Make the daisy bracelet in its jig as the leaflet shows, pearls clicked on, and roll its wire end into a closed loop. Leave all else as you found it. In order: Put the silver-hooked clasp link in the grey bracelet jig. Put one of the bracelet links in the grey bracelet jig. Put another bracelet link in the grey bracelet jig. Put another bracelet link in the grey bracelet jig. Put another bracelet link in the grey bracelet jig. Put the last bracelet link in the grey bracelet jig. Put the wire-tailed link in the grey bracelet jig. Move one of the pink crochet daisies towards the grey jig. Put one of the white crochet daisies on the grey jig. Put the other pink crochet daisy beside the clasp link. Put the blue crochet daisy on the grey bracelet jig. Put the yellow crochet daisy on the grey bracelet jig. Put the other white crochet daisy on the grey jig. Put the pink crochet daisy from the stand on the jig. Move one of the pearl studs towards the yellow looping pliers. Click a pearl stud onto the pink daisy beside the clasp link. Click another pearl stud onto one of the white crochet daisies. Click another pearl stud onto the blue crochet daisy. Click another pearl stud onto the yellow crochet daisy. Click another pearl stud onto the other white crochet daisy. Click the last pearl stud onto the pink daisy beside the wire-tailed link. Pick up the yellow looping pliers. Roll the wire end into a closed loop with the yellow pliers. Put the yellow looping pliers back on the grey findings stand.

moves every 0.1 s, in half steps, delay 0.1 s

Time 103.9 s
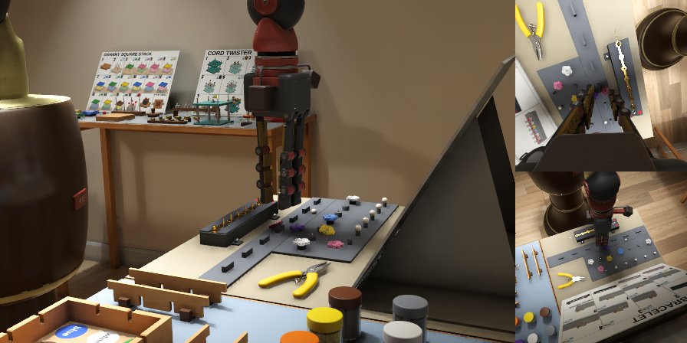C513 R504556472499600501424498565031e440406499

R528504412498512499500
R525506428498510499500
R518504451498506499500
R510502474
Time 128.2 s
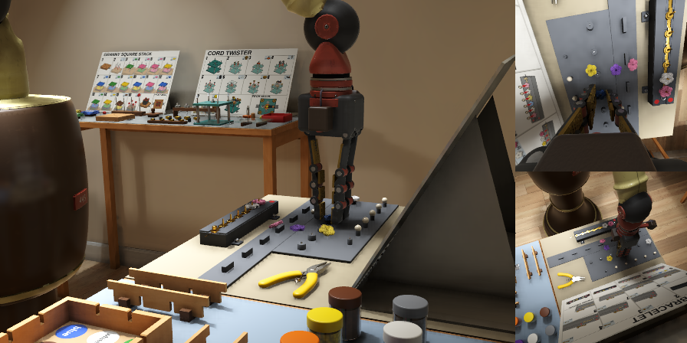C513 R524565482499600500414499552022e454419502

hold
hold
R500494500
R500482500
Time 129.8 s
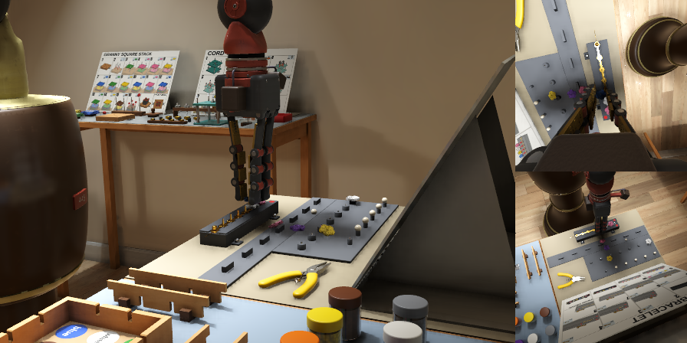C513 R493557483499600500417500556021e434401504

R491506501
R498504499
hold
R498498499500500500500
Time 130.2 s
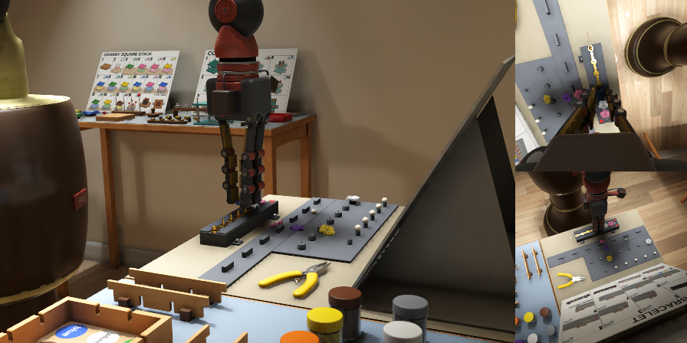C513 R489558483499600500417499556021e434401503

hold
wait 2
R499496504
R502498507
R503498511
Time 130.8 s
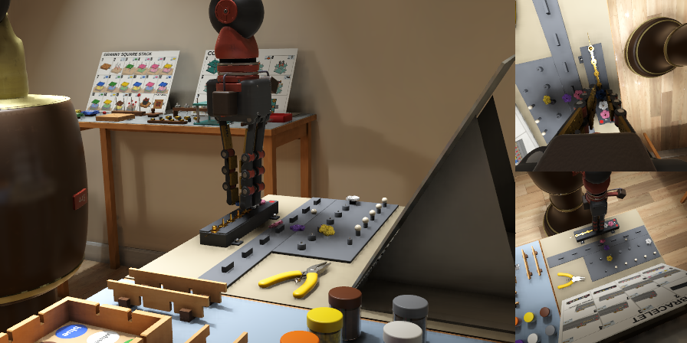C513 R489558484499600500417499556021e434401503

R503498509
R499498508
R499500504
R497502503
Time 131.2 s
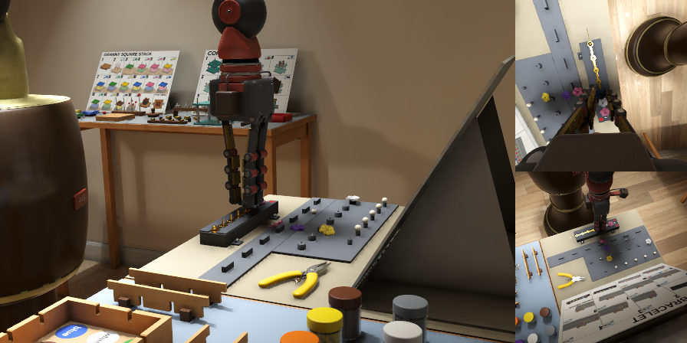C513 R490559485499600500417499556021e435402504

R497502501
R497506501
R498508499
R498510499
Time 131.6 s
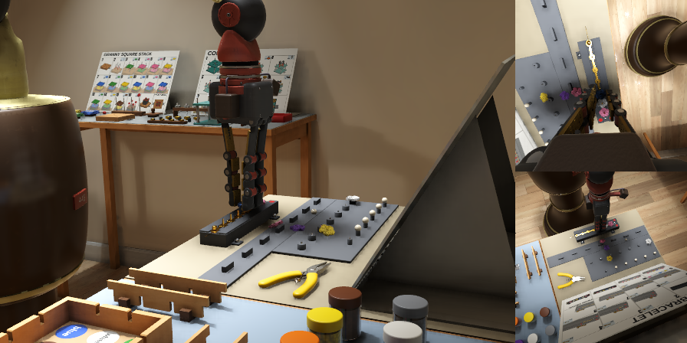C513 R490560486499600500417499556021e435402504

R500506500
hold
R497498501
hold
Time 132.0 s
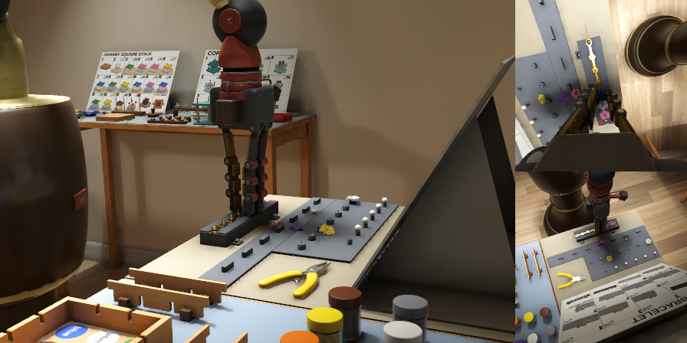C513 R490562486499600500417499556021e436404504

hold
hold
R498498499500500500514
R498498499500500500507
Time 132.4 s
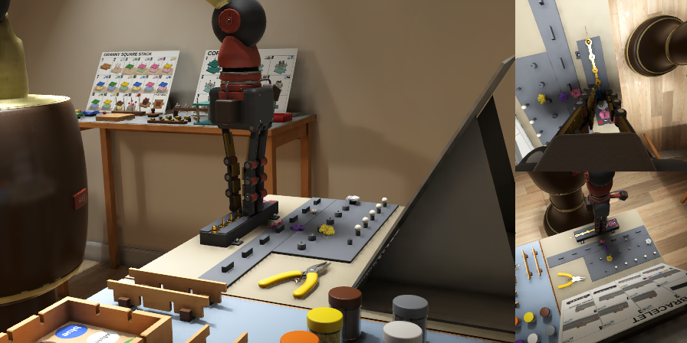C513 R490562486499600500417499556021e436404504

hold
hold
hold
hold
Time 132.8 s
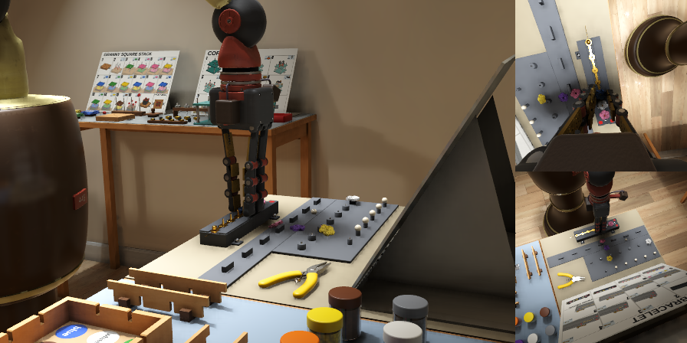C513 R490562486499600500417499556027e436404504

R500494500
R498482499
R503472497500498500504
R515472492500488500500
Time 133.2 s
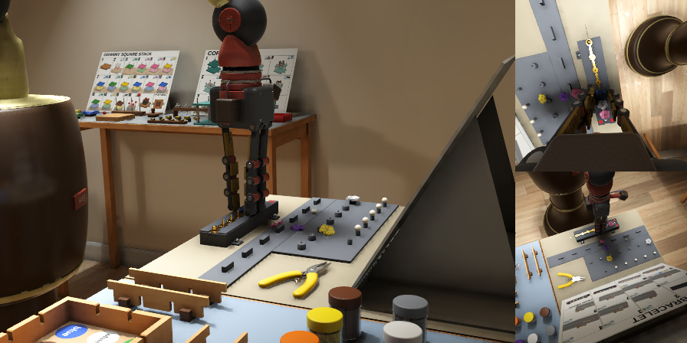C513 R490561485499600500417499556028e436403504

R533480483500474500500
R558486470500458500500
R578486460500444500500
R585490456500438500500
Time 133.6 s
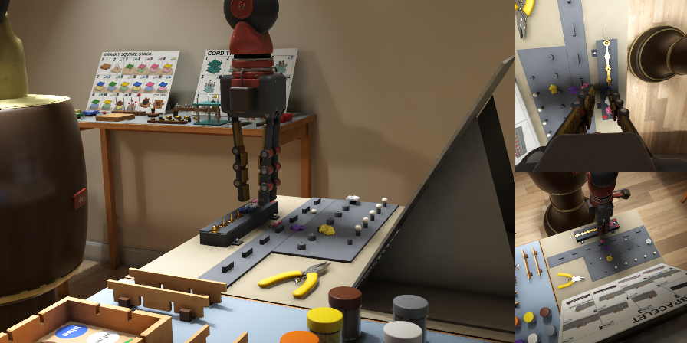C513 R496557482499600500409499541030e437403503

R582498459500438500500
R575512463501442498500
R565520466499448497500
R545518477499462497500
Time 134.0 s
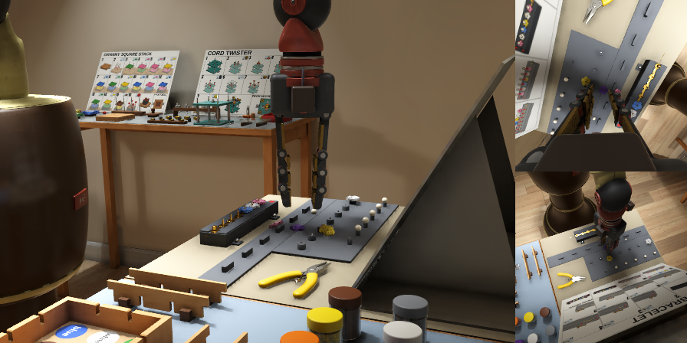C513 R513557473498600500400498498032e446411498

R528508486499478497500
R510504495
R500504500
R497506501
